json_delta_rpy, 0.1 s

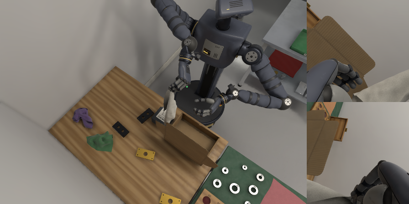R 573 -10 517, 69 -34 -64, 49 87 8, 0, tips 13 43 124, 18 51 126, 5 48 126, -13 47 121, -27 49 110. L 498 105 332, 41 -91 -9, -91 -41 0, 40, tips 15 -19 124, 21 -74 126, 4 -74 125, -12 -74 122, -28 -77 109. Base. Camera 1016 226 1386, -34 -29 -89, -56 82 -5

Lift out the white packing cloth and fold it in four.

{}
